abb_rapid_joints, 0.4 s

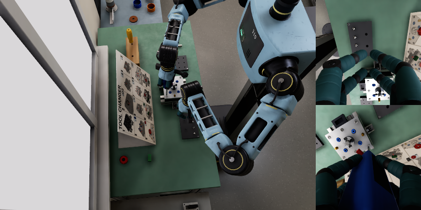R joints 59 16 -75 96 60 -98 10, 418 -2 1076, 1 -1 -100, 44 90 -1, 18, tips 20 -16 129, 19 18 130, -19 17 130, -19 -17 130. L joints 56 51 -85 125 -120 85 71, 341 147 1033, 0 0 -100, 100 -7 0, 3, tips 19 10 131, 19 -10 131, -19 -9 131, -19 10 131. Torso joints 917. Base. Camera 482 577 2106, -1 -41 -91, -100 8 -2
T_ROB_R: MoveAbsJ [58.8,16.0,-75.3,96.2,59.6,-98.0,10.2], vmax, fine, tool0;
T_ROB_R: g_MoveTo 18.0;
T_ROB_R: Set_thumb [20.3,-16.3,128.9];
T_ROB_R: Set_index [18.6,17.9,129.8];
T_ROB_R: Set_middle [-18.6,16.5,129.8];
T_ROB_R: Set_ring [-18.6,-16.7,129.8];
T_ROB_L: MoveAbsJ [55.8,50.5,-85.0,124.8,-120.3,85.0,70.9], vmax, fine, tool0;
T_ROB_L: g_MoveTo 3.4;
T_ROB_L: Set_thumb [18.6,10.0,131.1];
T_ROB_L: Set_index [18.6,-9.6,130.9];
T_ROB_L: Set_middle [-18.6,-9.3,130.6];
T_ROB_L: Set_ring [-18.6,9.7,130.8];
Set_torso [916.9];
Set_base [0.0,0.0,0.0];

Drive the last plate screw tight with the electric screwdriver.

T_ROB_R: MoveAbsJ [58.6,16.0,-75.5,96.2,59.4,-97.8,10.2], vmax, fine, tool0;
T_ROB_R: g_MoveTo 3.1;
T_ROB_R: Set_thumb [18.1,8.6,115.7];
T_ROB_R: Set_index [18.6,-21.0,104.8];
T_ROB_R: Set_middle [-18.6,-21.4,104.9];
T_ROB_R: Set_ring [-16.6,22.1,104.1];
T_ROB_L: Set_thumb [18.6,9.6,130.3];
T_ROB_L: Set_index [18.6,-9.0,131.0];
T_ROB_L: Set_middle [-18.6,-9.4,130.6];
T_ROB_L: Set_ring [-18.6,9.6,130.8];
Set_base [0.0,-0.1,0.0];
